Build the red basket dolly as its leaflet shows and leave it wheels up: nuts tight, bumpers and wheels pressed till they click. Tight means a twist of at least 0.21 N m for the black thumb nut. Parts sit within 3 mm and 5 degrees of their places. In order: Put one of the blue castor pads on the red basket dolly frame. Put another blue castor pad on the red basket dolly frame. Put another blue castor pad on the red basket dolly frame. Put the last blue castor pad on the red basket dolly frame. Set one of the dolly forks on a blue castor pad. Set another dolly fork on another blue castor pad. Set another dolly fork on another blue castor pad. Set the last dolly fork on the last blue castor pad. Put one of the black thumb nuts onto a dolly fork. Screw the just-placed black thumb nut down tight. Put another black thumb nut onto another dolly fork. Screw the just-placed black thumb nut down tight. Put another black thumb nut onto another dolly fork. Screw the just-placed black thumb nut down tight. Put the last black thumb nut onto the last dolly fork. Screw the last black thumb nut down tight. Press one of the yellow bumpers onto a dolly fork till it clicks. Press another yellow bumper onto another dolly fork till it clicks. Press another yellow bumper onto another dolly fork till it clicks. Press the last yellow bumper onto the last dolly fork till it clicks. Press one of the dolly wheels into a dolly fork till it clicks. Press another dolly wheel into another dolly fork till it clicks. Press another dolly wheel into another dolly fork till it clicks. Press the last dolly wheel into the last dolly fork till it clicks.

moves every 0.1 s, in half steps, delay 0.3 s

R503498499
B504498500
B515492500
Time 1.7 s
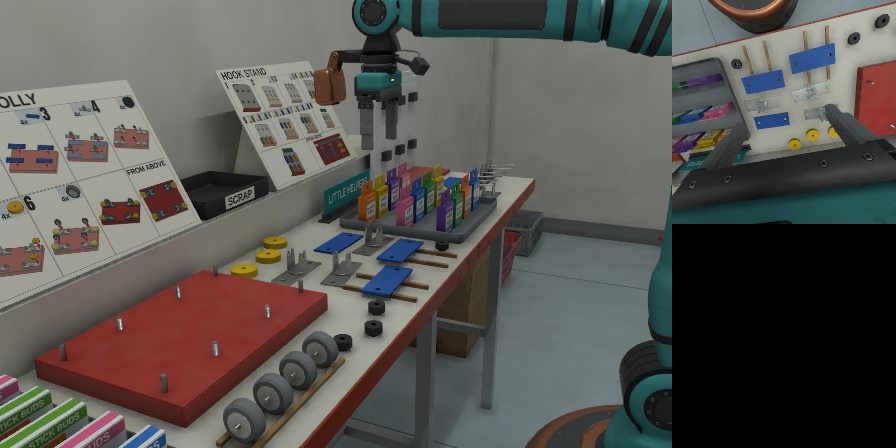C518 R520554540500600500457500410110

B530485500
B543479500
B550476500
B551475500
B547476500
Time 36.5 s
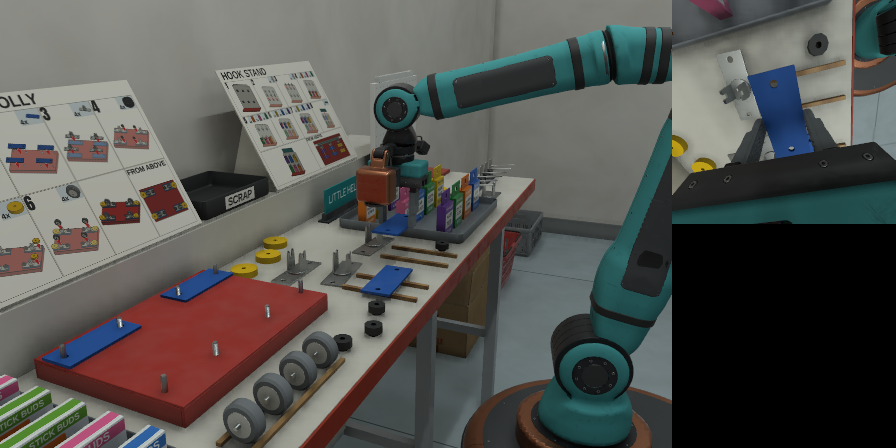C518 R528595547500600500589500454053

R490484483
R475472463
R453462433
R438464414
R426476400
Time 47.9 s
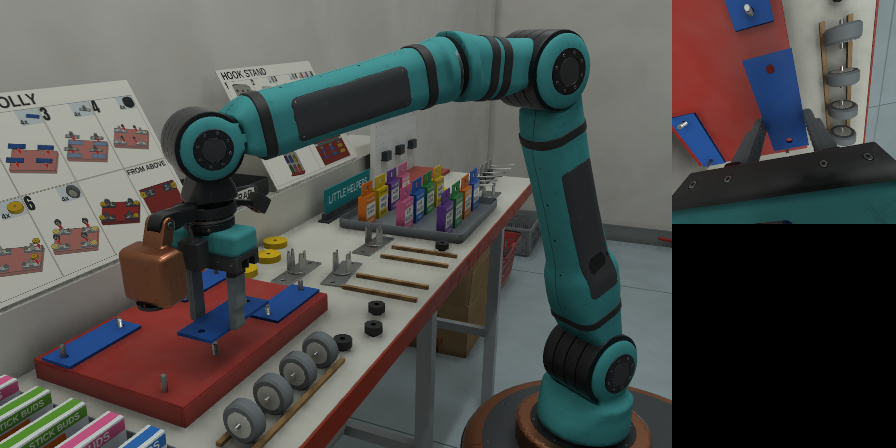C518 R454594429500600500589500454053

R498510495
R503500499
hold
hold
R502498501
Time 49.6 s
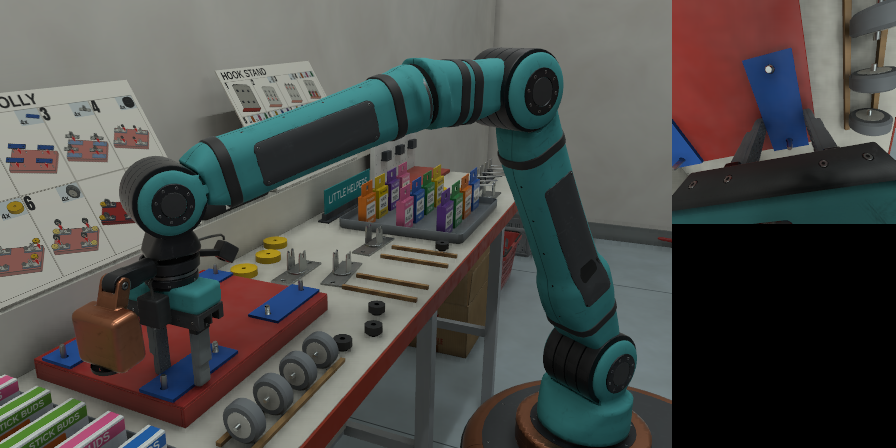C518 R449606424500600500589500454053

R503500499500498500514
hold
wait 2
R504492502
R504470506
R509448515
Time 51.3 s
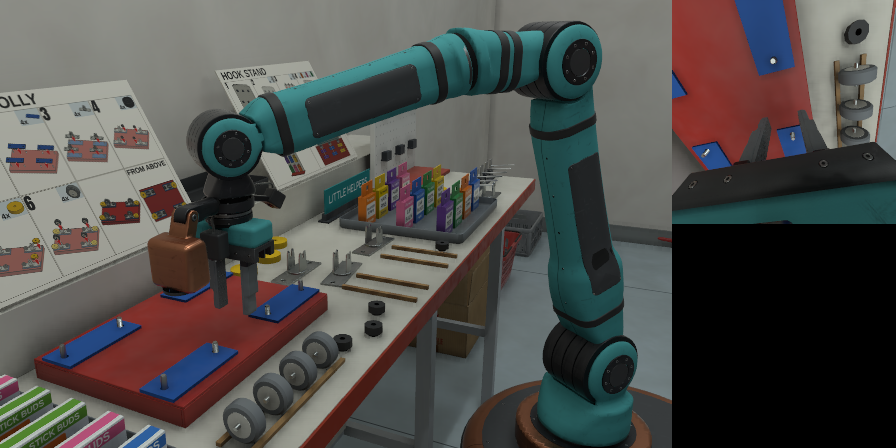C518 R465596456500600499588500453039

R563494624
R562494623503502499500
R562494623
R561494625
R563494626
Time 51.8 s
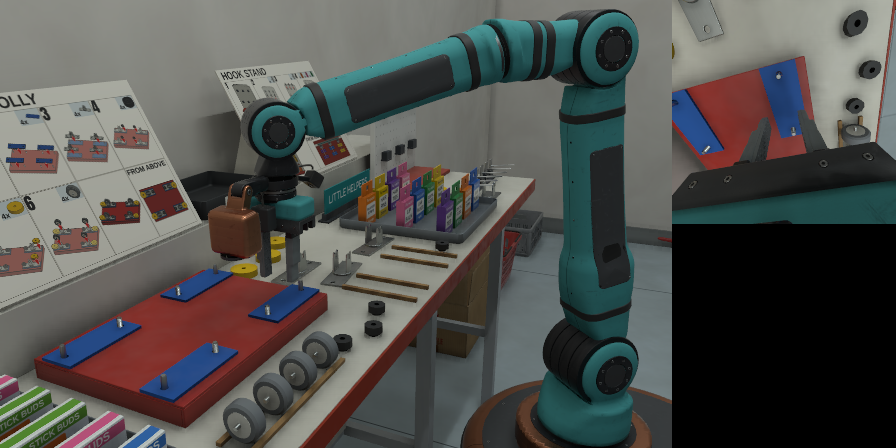C518 R480595486500600499588500452039

R563494626
R563494624502502501500
R563494624
R563494624
R563496626
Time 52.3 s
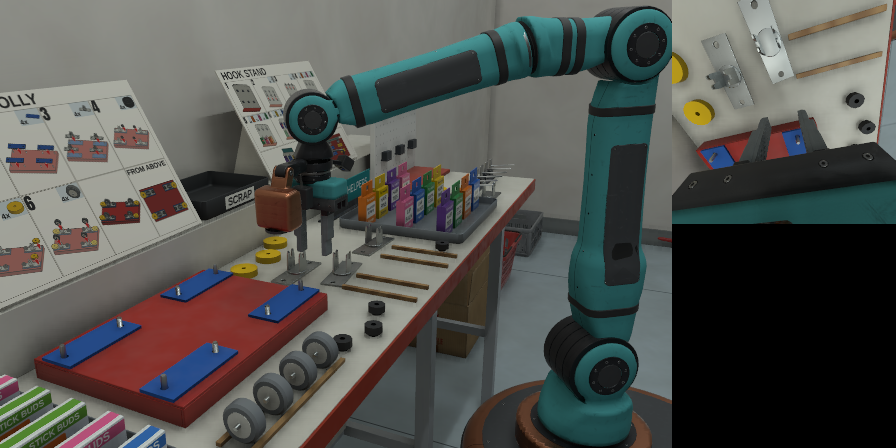C518 R493595513500600499587500451039

R561494625503502499500
R561494625
R561494625
R563496626
R562498623500502500500
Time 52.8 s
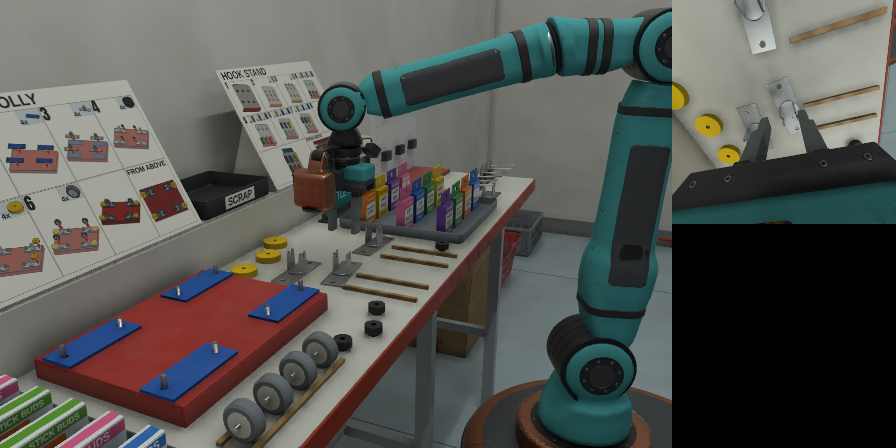C518 R505594537500600499587500450039

R558502617
R546516590503502499500
R529528559
R514526528
hold
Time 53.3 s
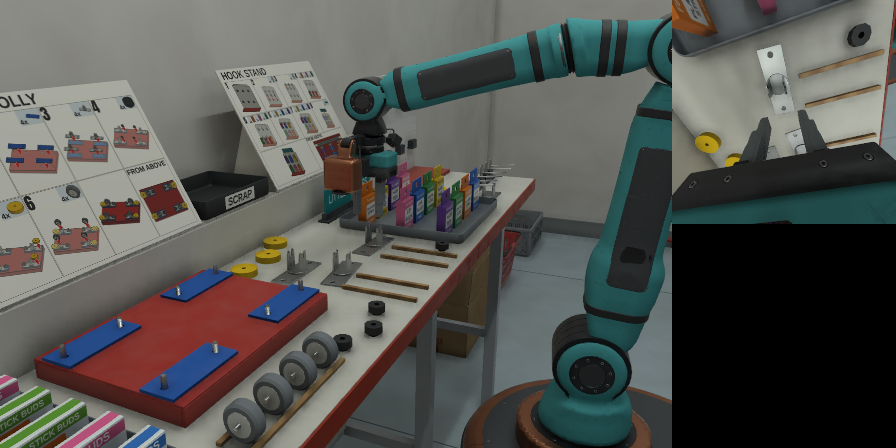C518 R517595562499600499586500449039

hold
hold
R501516498
R501534498
R501550498
R501552498
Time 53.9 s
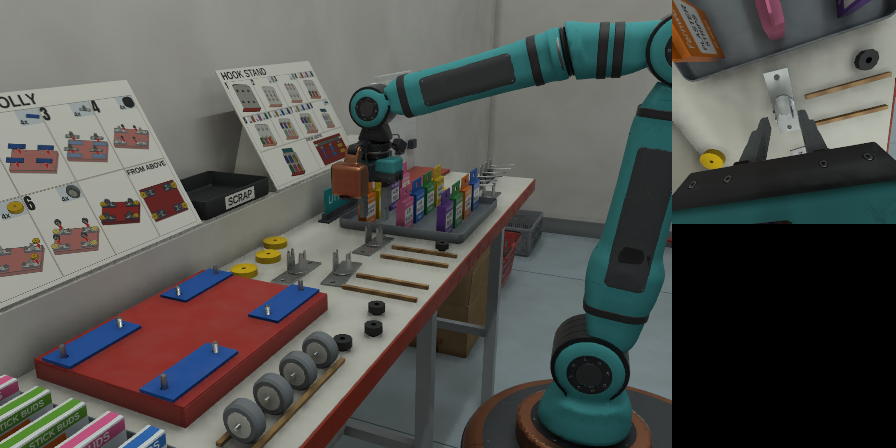C518 R519598566500600500586500449039

R501544498
R501530498
R503516499
hold
hold
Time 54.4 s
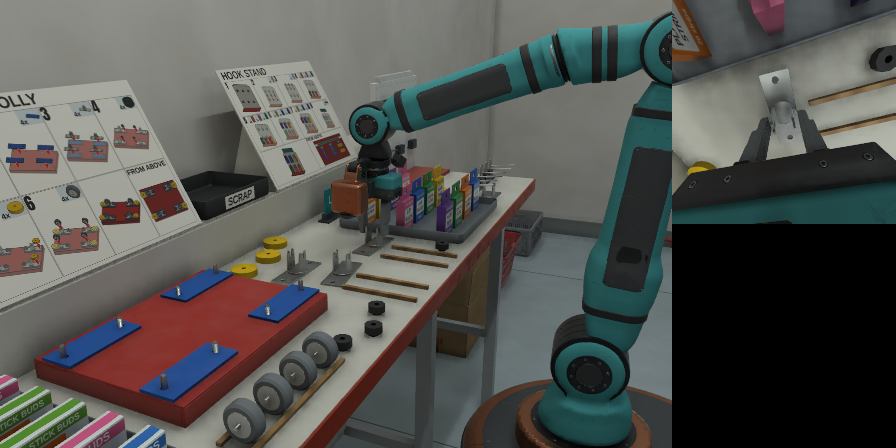C518 R518608566500600500586500449039

R500498500
R500498500499500502478
hold
hold
hold
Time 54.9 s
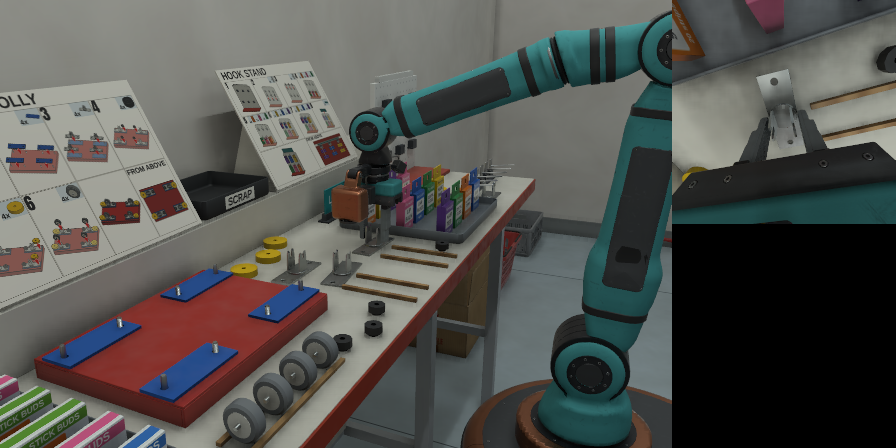C518 R518610566500600500586500449028

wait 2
R501474498
R499448493
R493418477500498500500
R485408460
R480420452
R479446454
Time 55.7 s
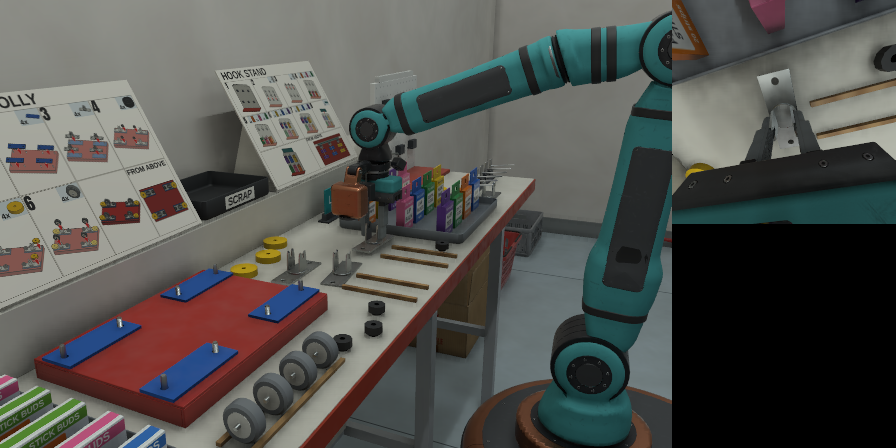C518 R518603564500600500586500449029

R487474470
R494488484
hold
hold
hold
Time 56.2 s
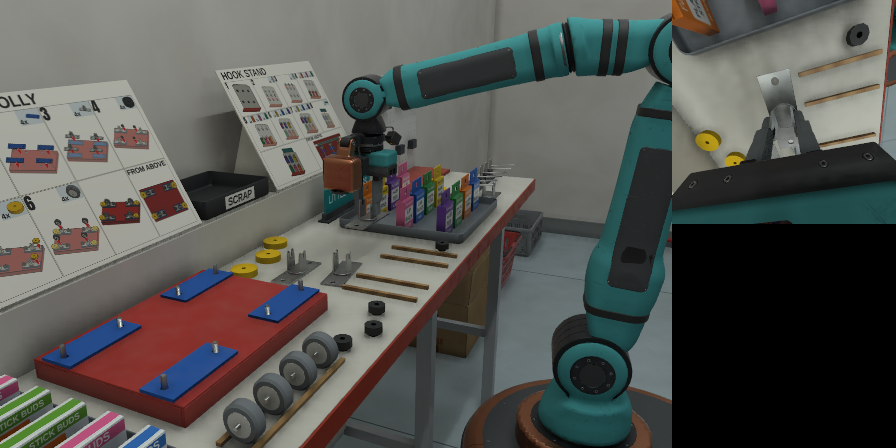C518 R514593557500600500587500450029

R492490479500498500500
R481484454
R466482424
R456486402
R449490388499498502500
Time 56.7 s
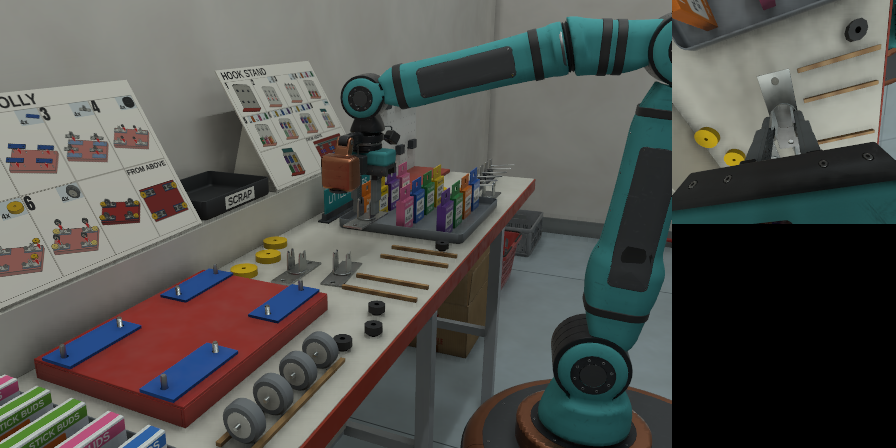C518 R512591552500600500587500451029

R448494381
R446496380
R446498380
R446498380498498499500
R446496380
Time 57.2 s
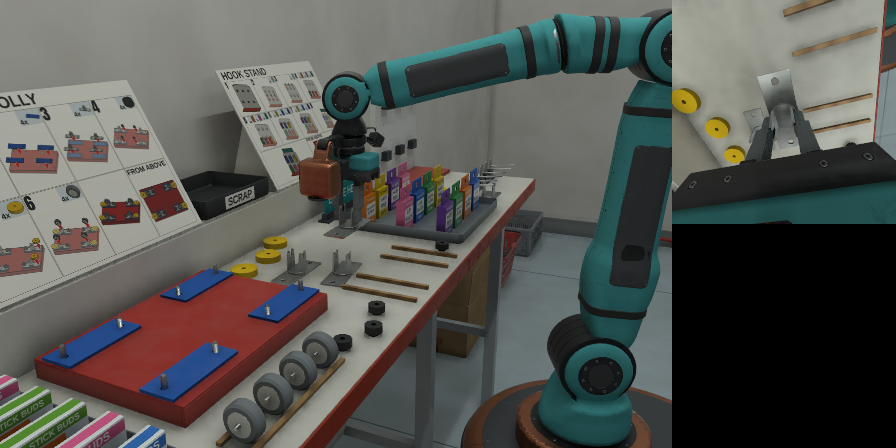C518 R502590530500600501587501451029

R448496381
R446496380499498502500
R448498381
R446498380
R447500383498498499500
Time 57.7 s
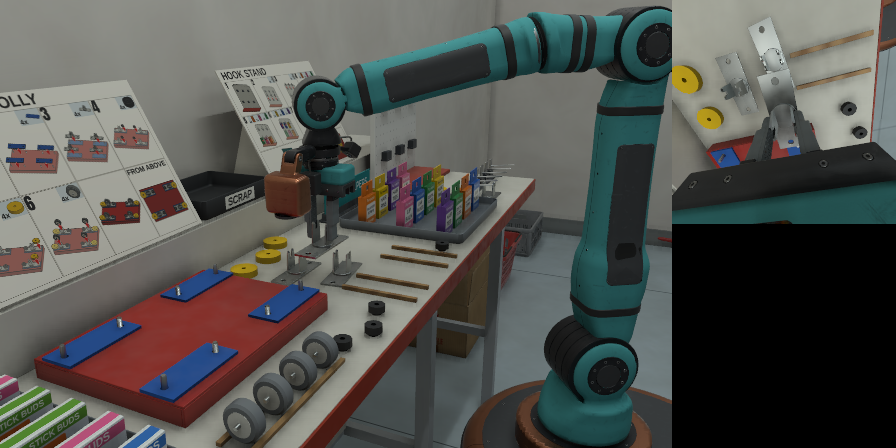C518 R489590502500600501588500452029

R450506391
R464518419
R479528449497498501500
R492524479
hold
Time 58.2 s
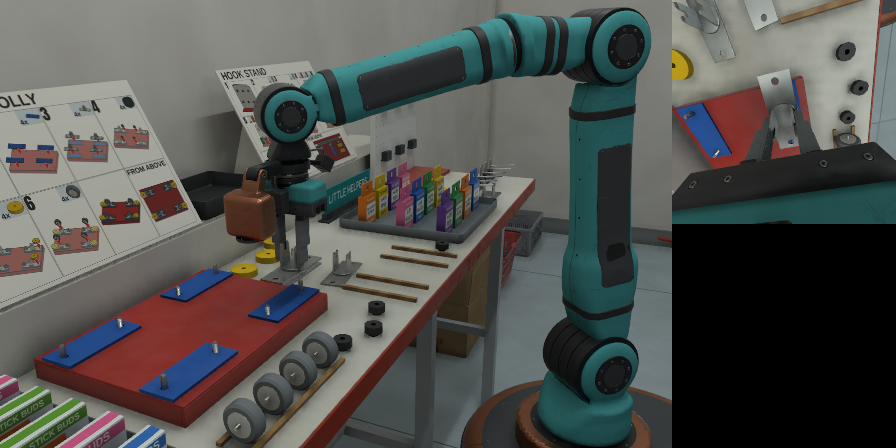C518 R478592479501600501588500453029

hold
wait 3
R504498502
R504500502
R504506502
R504514502
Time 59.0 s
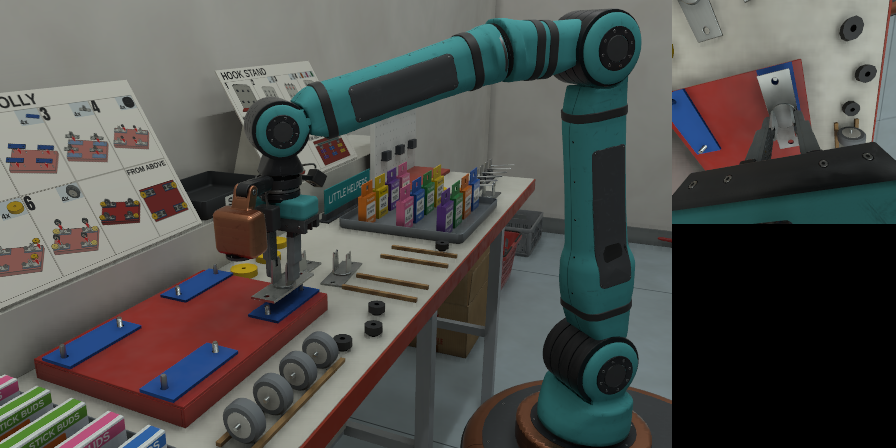C518 R477595477500600500589500454029

R504522502
R502524501502500501500
R502520501
R502516501
R502508501500500500500
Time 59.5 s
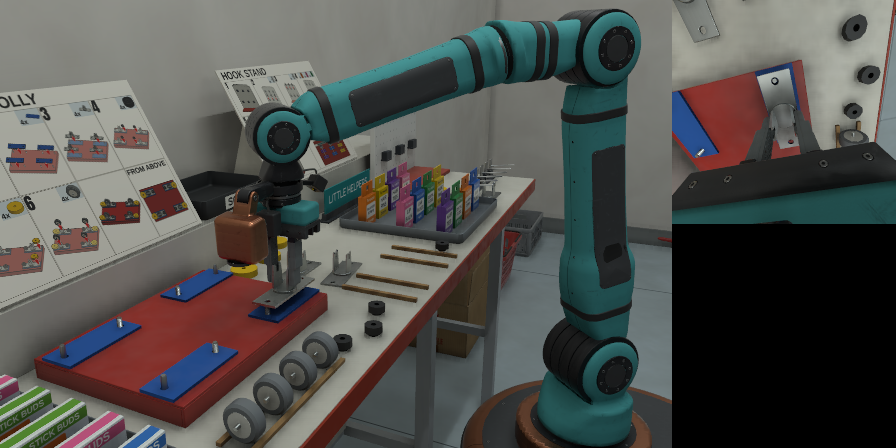C518 R478599478500600500589500454029

hold
hold
R502500501500500500515
hold
hold
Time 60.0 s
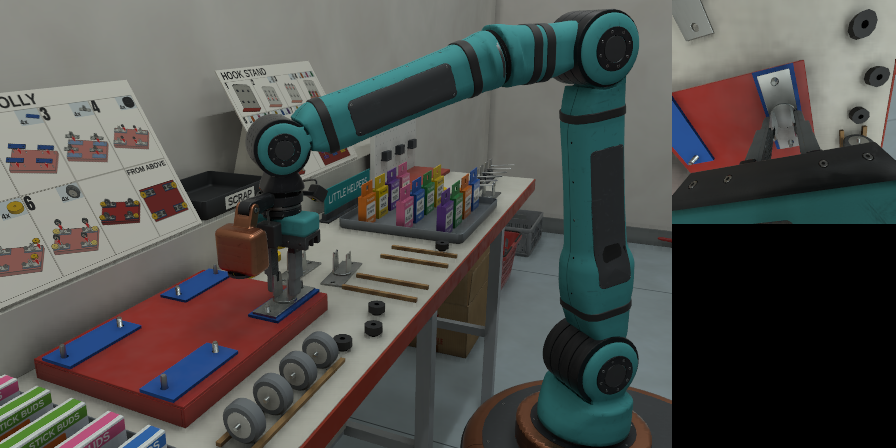C518 R477601478500600500589500454029

hold
R504492502
R504470502
R503442503
R509410515500498500500
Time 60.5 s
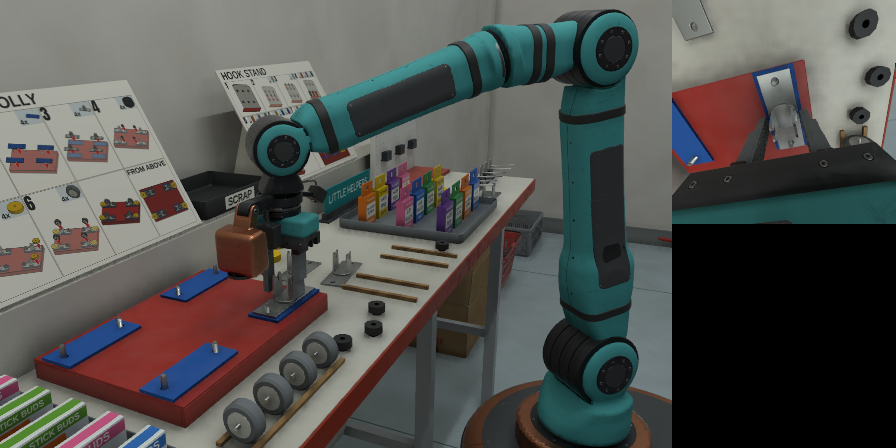C518 R477601478500600500589500454044

R518396534500496500500
R535416565500492500500
R548454595500492500500
R557500614500492500500
R559526620500494500500
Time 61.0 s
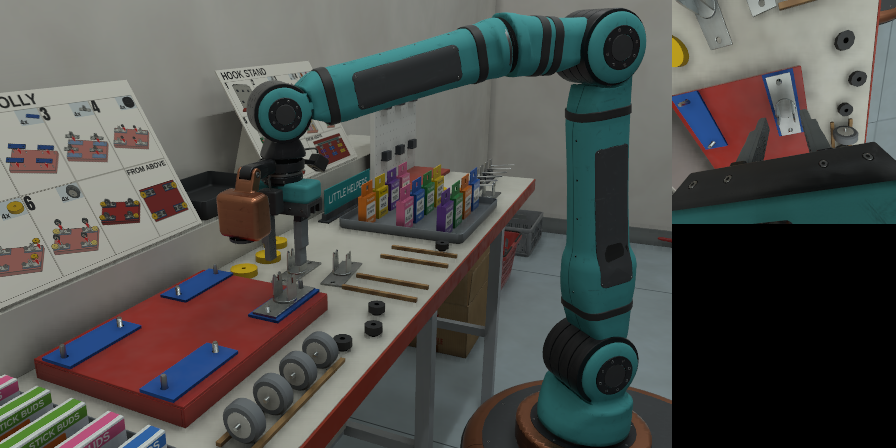C518 R481584485500600500590500457044

R560542618502494501500
R560548618502494501500
R560550616502494501500
R558548613502494501500
R549540593
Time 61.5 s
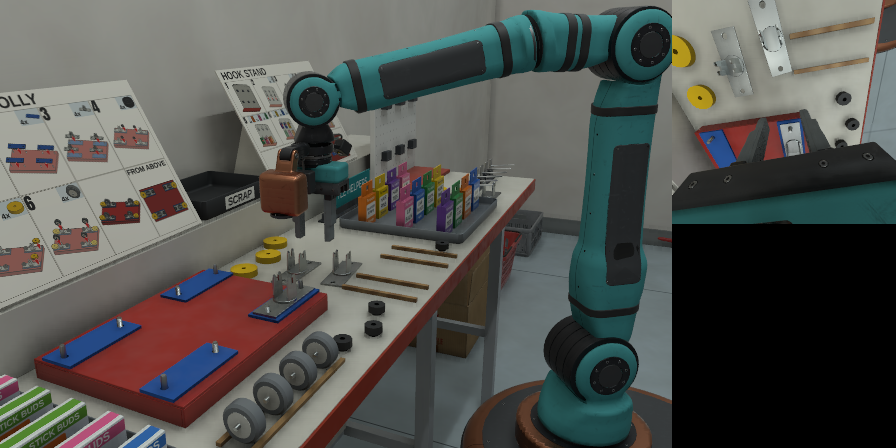C518 R492590507500600500592500461044

R535530570502496501500
R520516539
hold
hold
R502500501
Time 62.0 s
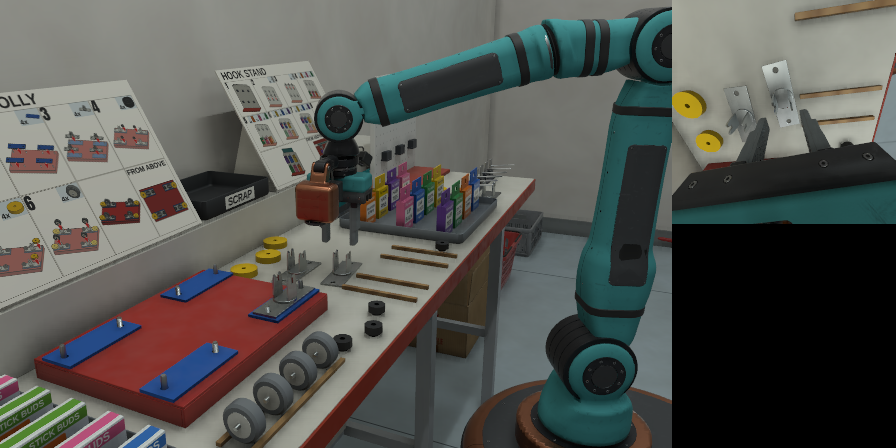C518 R501598526499600500593501464044

hold
hold
hold
R502516501499500497500
R502536501499498497500
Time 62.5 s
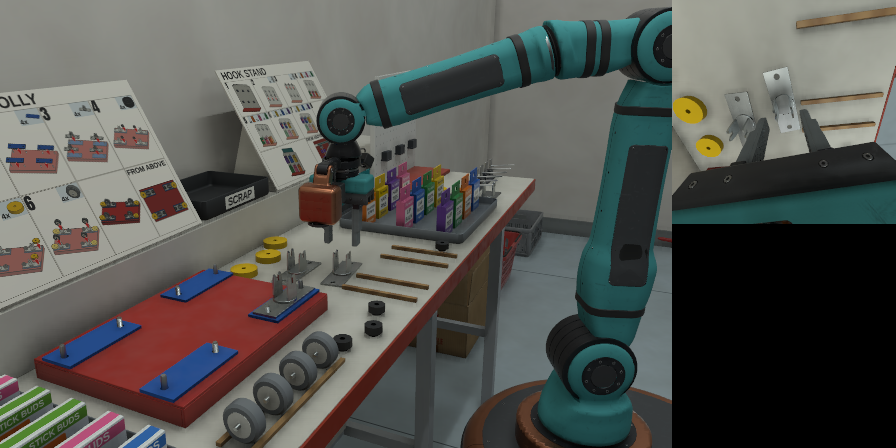C518 R501599526499600500593501464044

R501546503
R502540501
R502522501
hold
hold
R503498499500500500473
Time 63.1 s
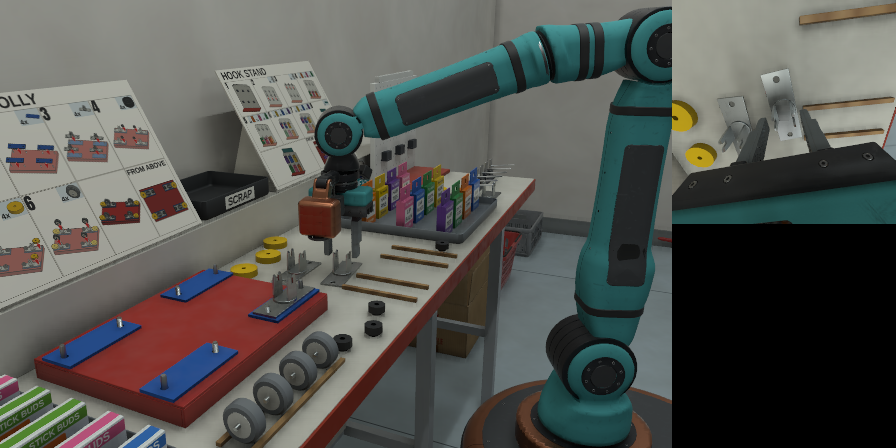C518 R501606527501600500594499465044

hold
hold
hold
hold
hold
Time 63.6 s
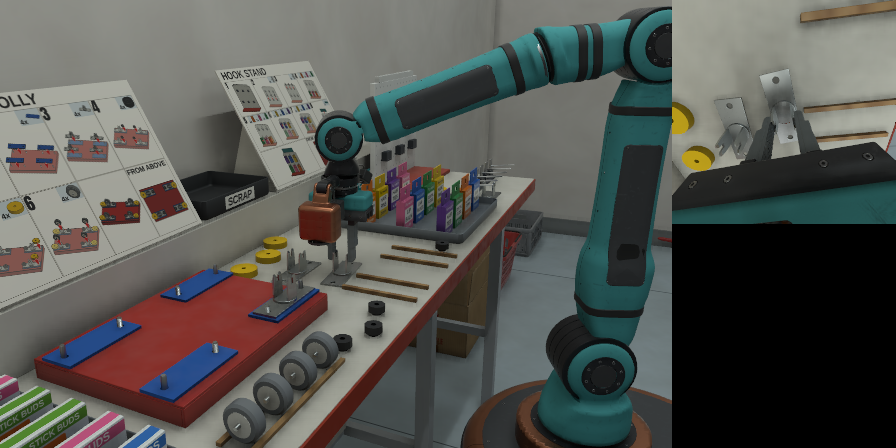C518 R501607527501600500594499465029

R502478501
R501454498
R496422489500502500500
R492406479
R488416473500504500500
R488438473
R491466481
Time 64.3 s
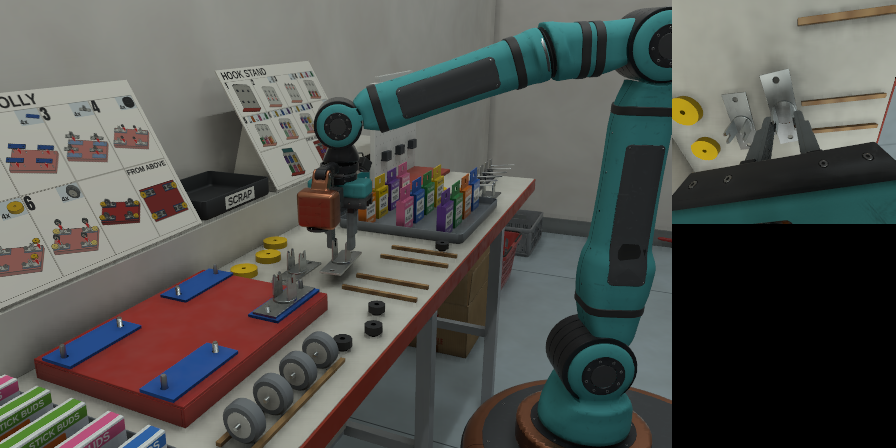C518 R500596525501600500593499464029

hold
hold
hold
R495482482
R485468460
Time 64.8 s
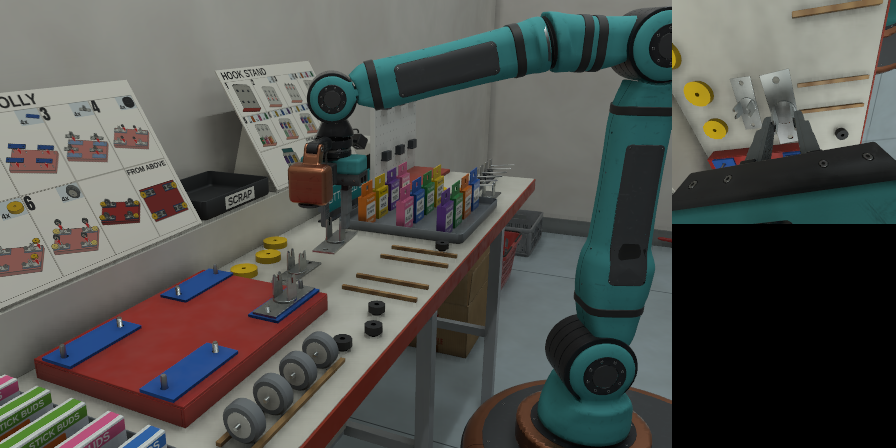C518 R498589521501600500593499463029

R468456429499502502500
R455456408500504500500
R447466392
R444476384498504499500
R443484381
R443488381497504501500
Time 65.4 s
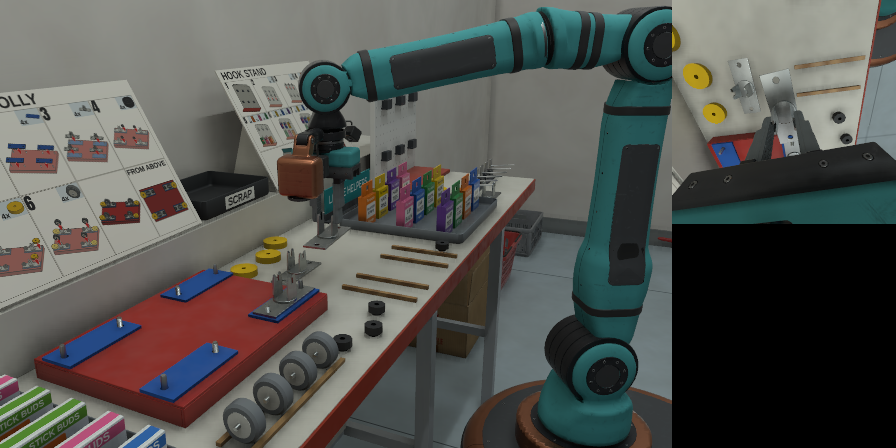C518 R491581507501600501592500462029

R441490380
R441490380499504502500
R443490381
R443490381
R443490381498502499500
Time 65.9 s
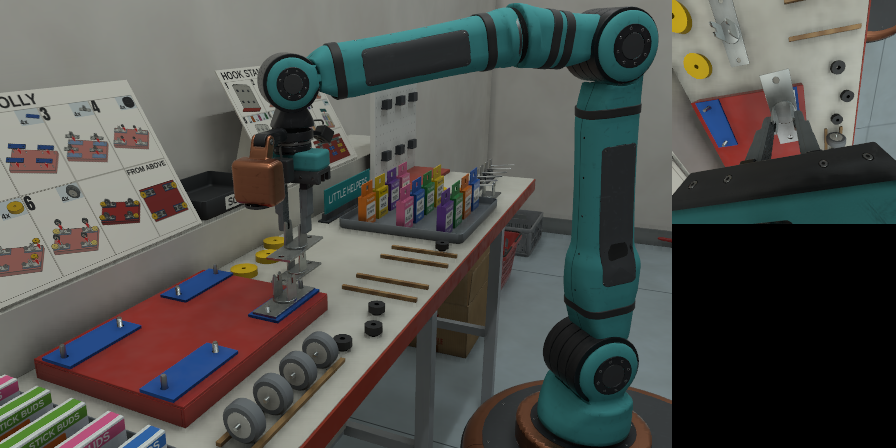C518 R479579483501600500592499460029

R443490381498504499500
R442492383
R442492383499504502500
R442498383
R444510384499504502500
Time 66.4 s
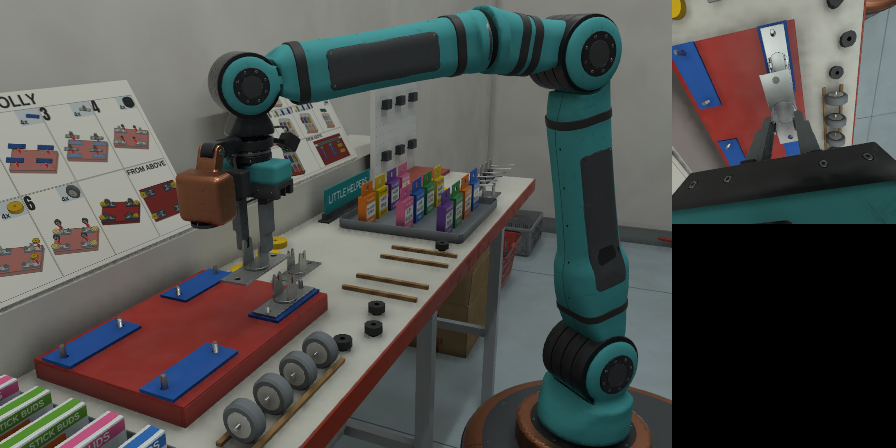C518 R466578457501600500591499457029

R449536397
R459560414500504500500
R474568445
R489558471
R498534490
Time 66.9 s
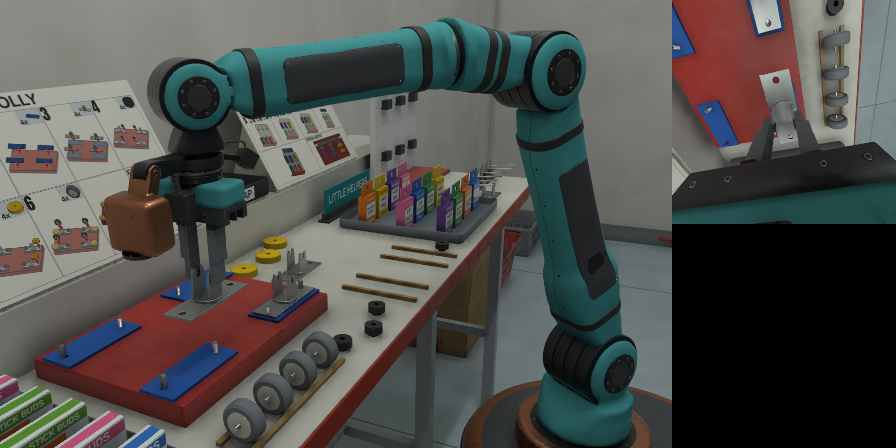C518 R454581433501600500589500455029

hold
R502502501
hold
hold
hold
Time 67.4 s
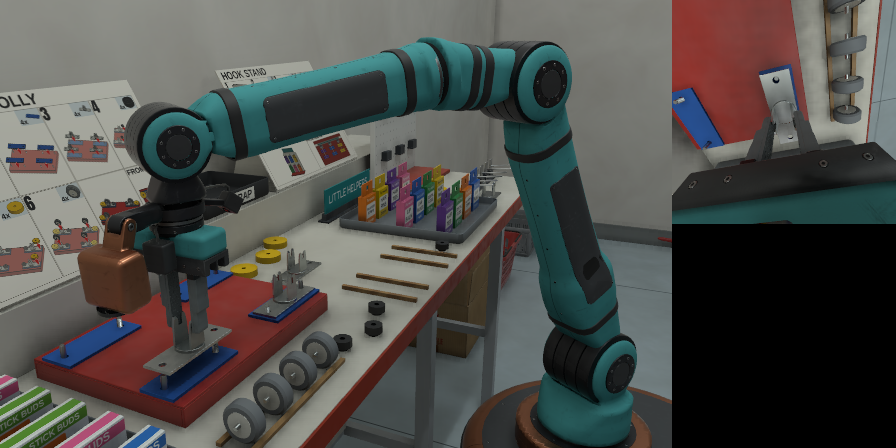C518 R451591427501600500589500454029

hold
R504496502
R503494503
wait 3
R503498499499502502500
R503500499
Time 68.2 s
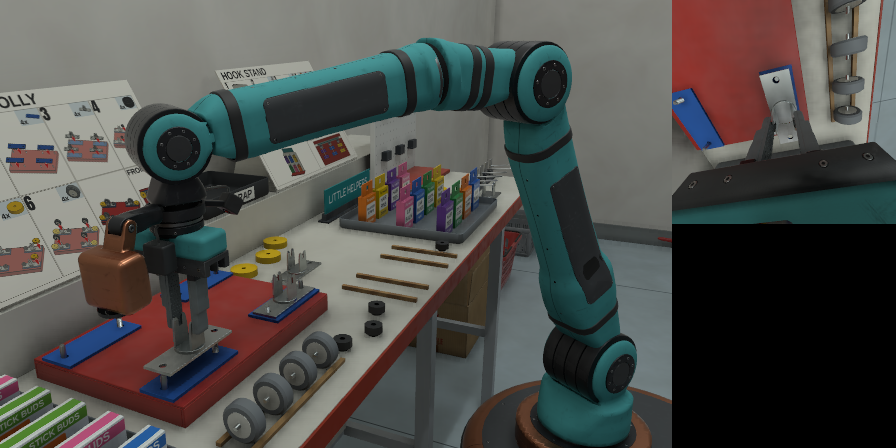C518 R451591428501600500589499454029

R503508499
R503514499
R502522501
R504524502
R504522502
R504518502
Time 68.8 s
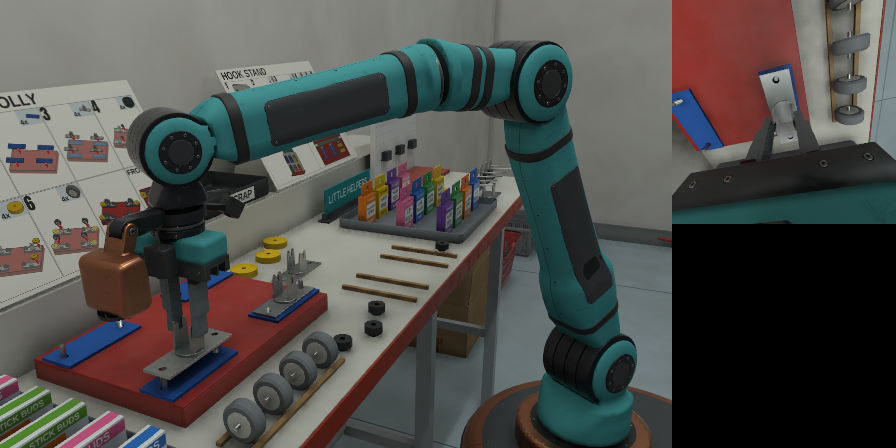C518 R451593427500600500589500454029

hold
R502502501
hold
hold
R502500501500500500515
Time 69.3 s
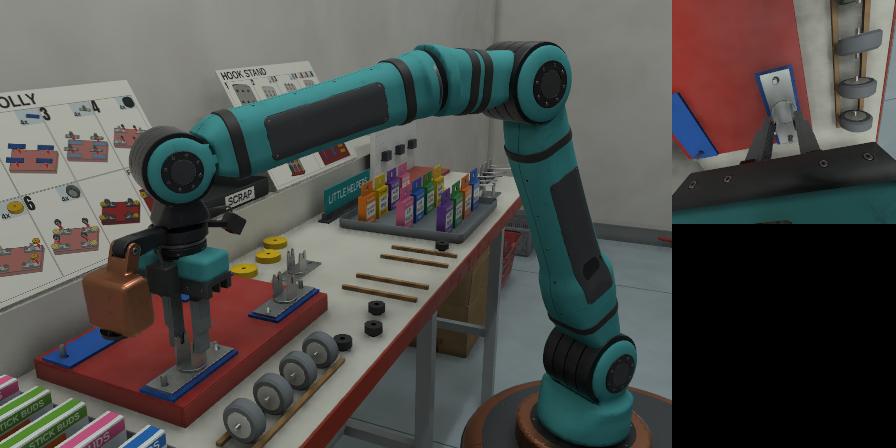C518 R451598427500600500589500454029

hold
hold
hold
R502480501
R502456501
R510430511499508502500
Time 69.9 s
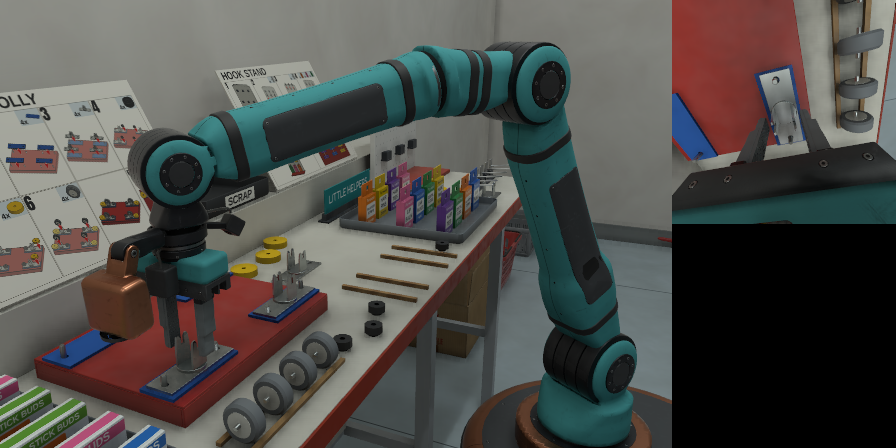C518 R451598427501600500589500454044

R524414530499522502500
R541424560500536500500
R558446587500542500500
R571474608500544500500
R578488615500542500500
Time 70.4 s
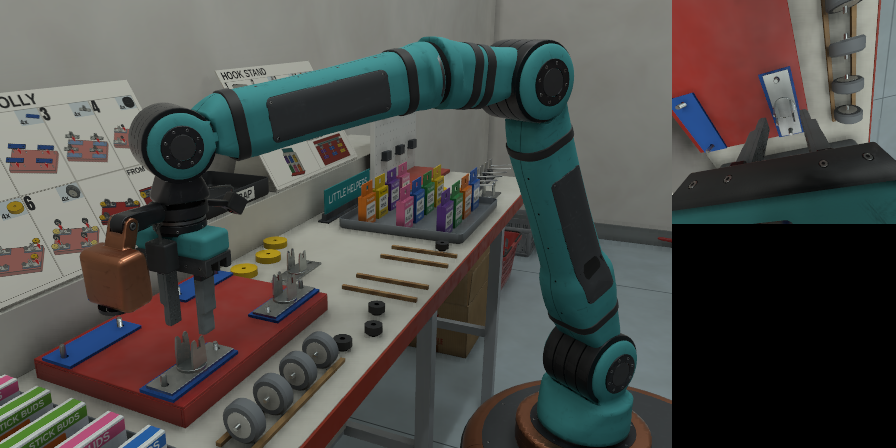C518 R454585432500600500583500445044

R579494618500542500500
R579496618500540500500
R579494618502542501500
R579492618502542501500
R579494618502540501500
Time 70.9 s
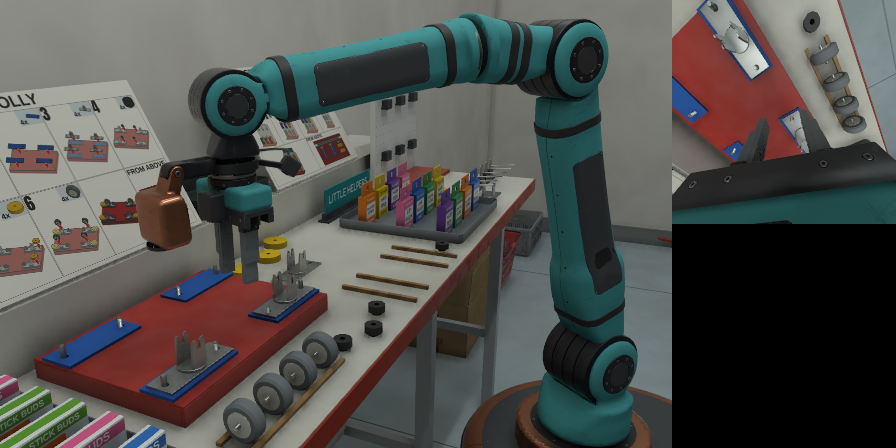C518 R470583456500600499561499421044

R577494617500540500500
R577494617501540498500
R577494617503542499500
R579494618503542499500
R578494620502542501500
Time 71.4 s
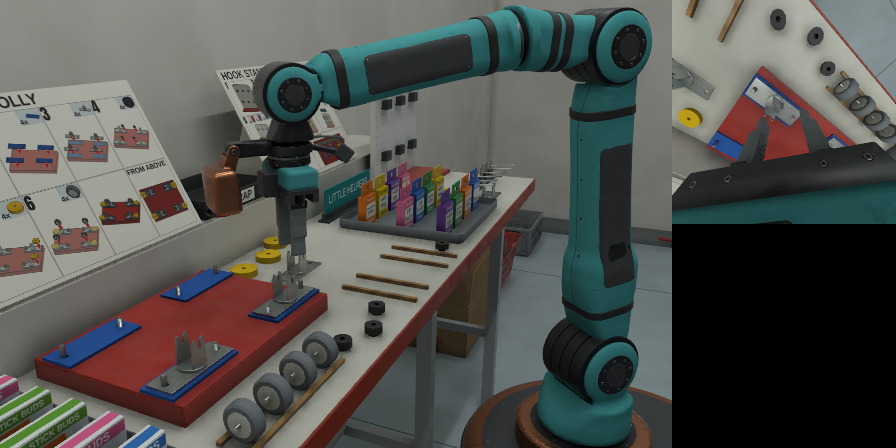C518 R485582479499600499537499407044

R578492620502540501500
R578494620502540501500
R579494618502540501500
R579494618502540501500
R577494617503542499500
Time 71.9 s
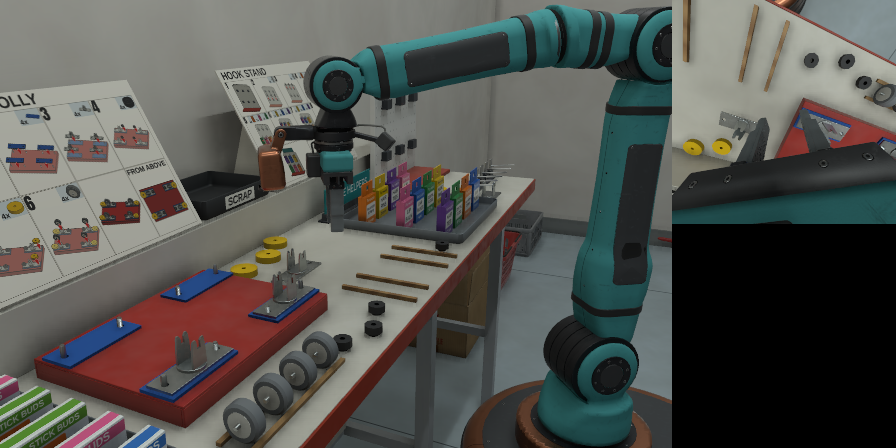C518 R501581504500600500506500400044

R577494617501542498500
R577494617501542498500
R577494619502540501500
R577494619503540499500
R578494620503540499500
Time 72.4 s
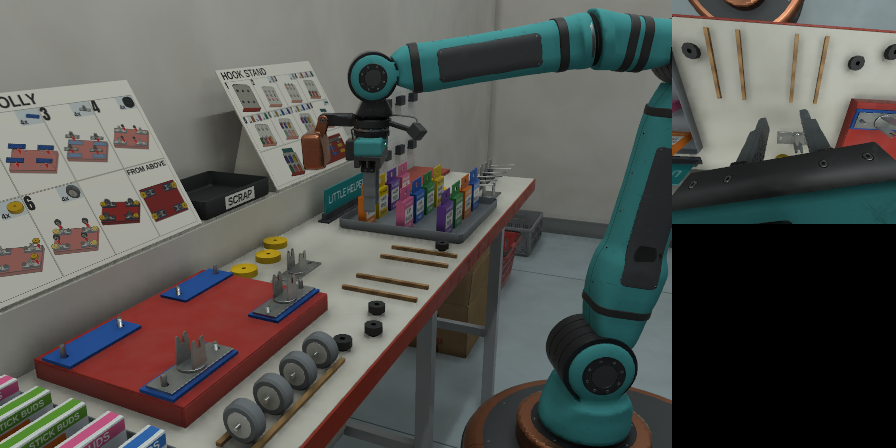C518 R518581530500600499475499403044

R579494618503542499500
R579494618503542499500
R577494617503540499500
R577494619503540499500
R577494619503540499500
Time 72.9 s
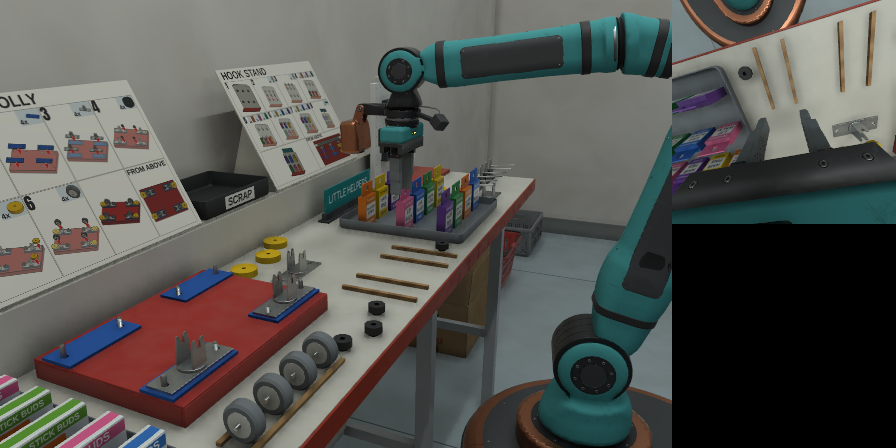C518 R535580555499600499446499416044

R578494620503542499500
R578494620503540497500
R578494620503540497500
R577494619503540497500
R578494620503542499500
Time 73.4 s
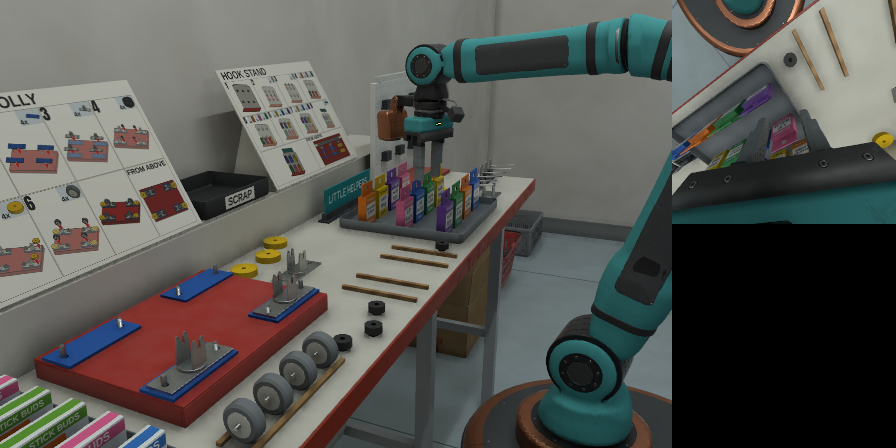C518 R553579583499600499421499439044

R578496620503542499500
R578496622503540499500
R578494622503540499500
R578494620501540498500
R578494620501542498500
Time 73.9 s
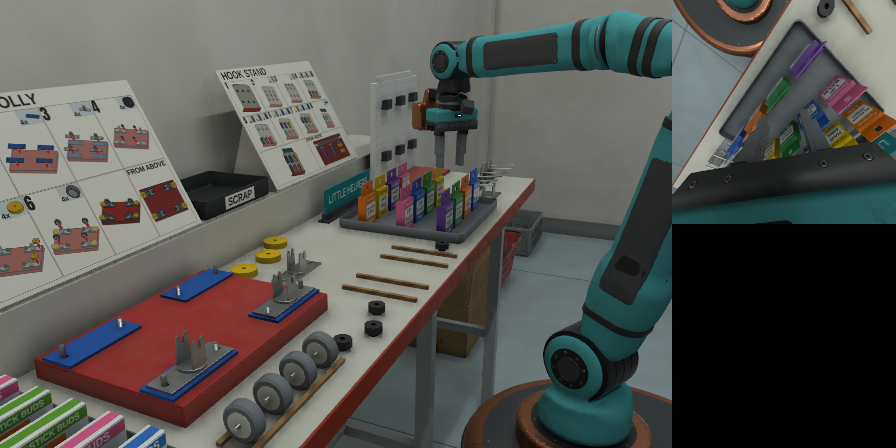C518 R569579609499600500406499466044

R578496620502542496500
R578498620502542496500
R578502620502542496500
R576514614503544499500
R571528608503546499500
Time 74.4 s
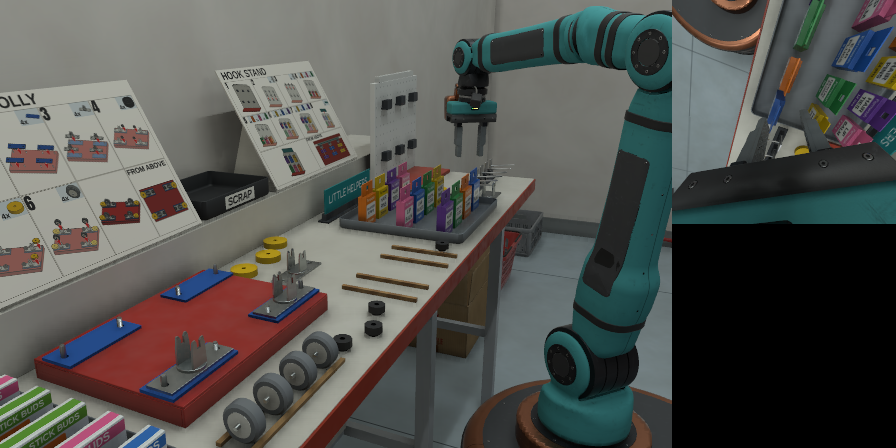C518 R584578632499600500400499494044

R561550590503548499500
R547570573501548498500
R532580551501542498500
R519576530501532498500
R510556513501520498500
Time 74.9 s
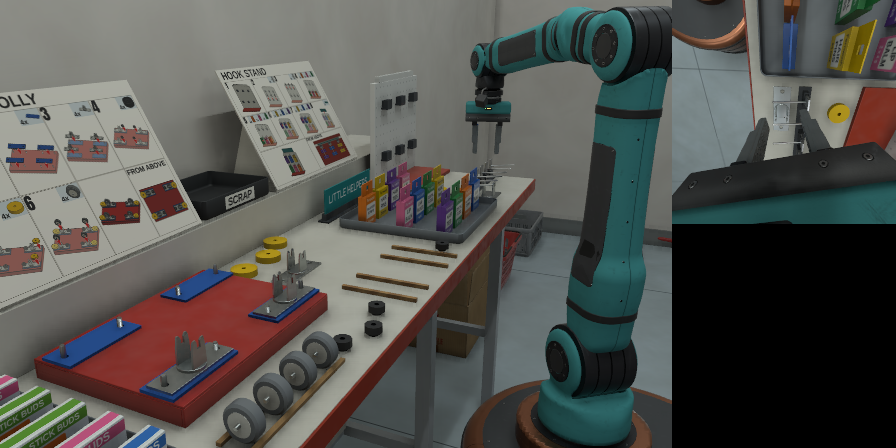C518 R599584655500600500404500528044

hold
R500508500502504501500
hold
R501498498
hold
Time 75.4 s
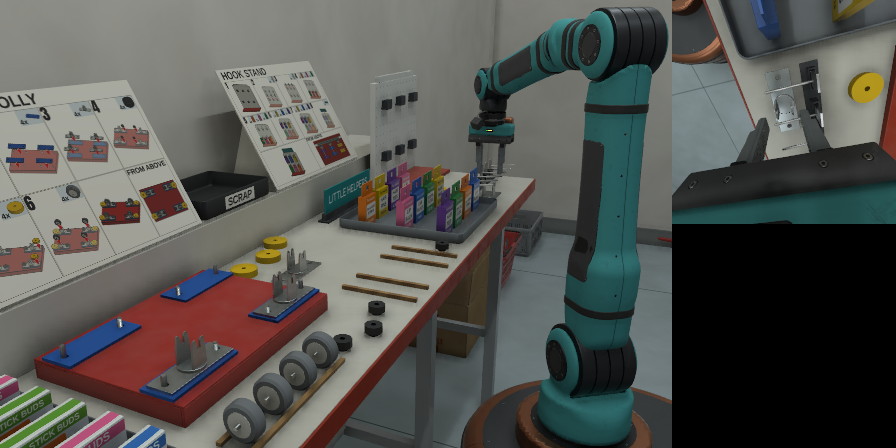C518 R602597660501600500411501546044

hold
hold
R500498496
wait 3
R499516493
R498534490
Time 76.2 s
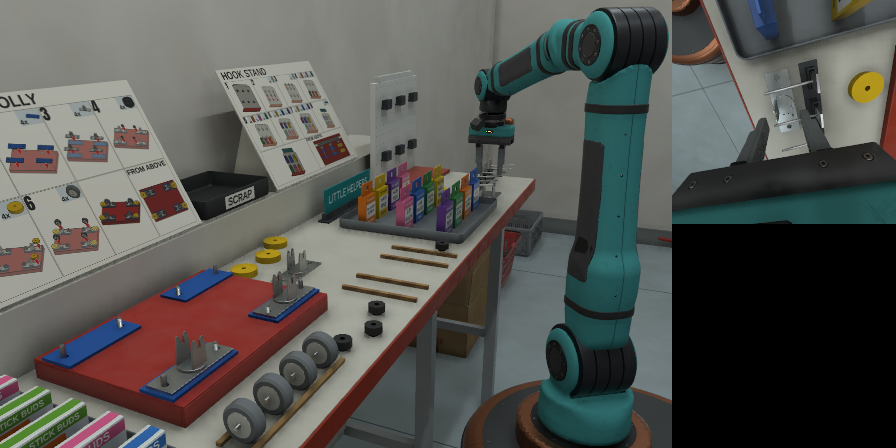C518 R602597660500600500412500547044

R500552491
R501556494
R502548496
R501534498
R501518498500500500500
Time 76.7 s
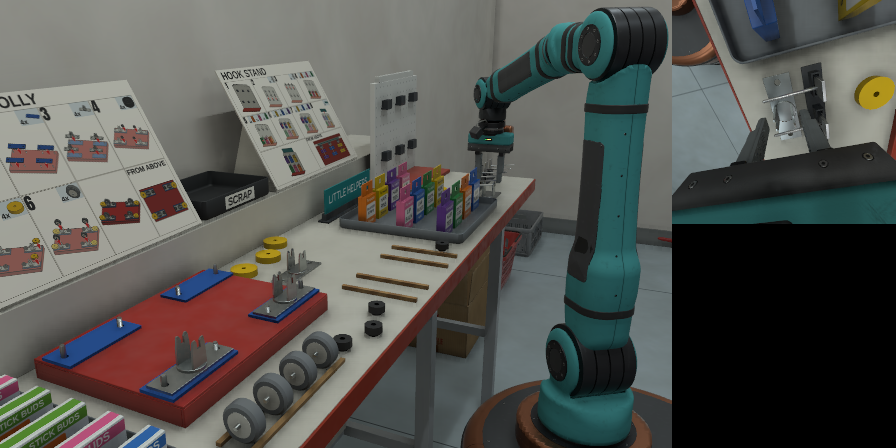C518 R602606659500600500411500547044

hold
hold
R501496498500500500473
hold
R501498498
